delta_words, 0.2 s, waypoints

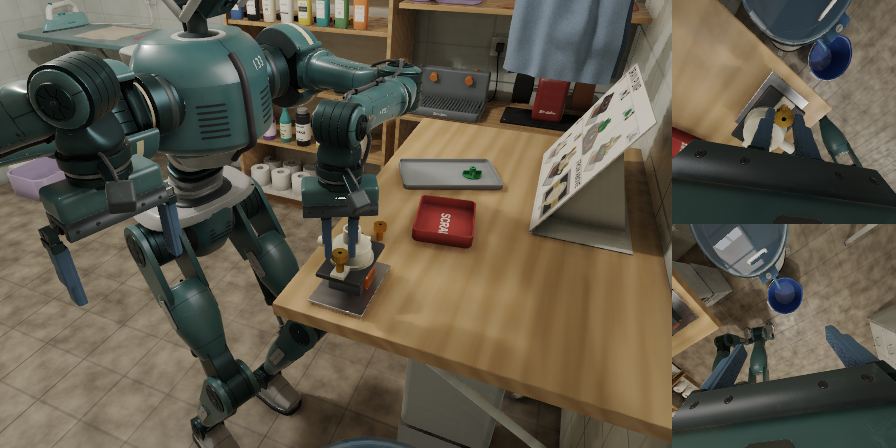R -244 346 446, 0 100 0, -65 0 -76, 110. L 5 447 621, 0 100 0, -100 0 -6, 26. Base. Camera 560, 0 54 84, 100 0 0

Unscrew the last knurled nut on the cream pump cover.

R right 0 L left 1 ccw 32 close 8 B500500500
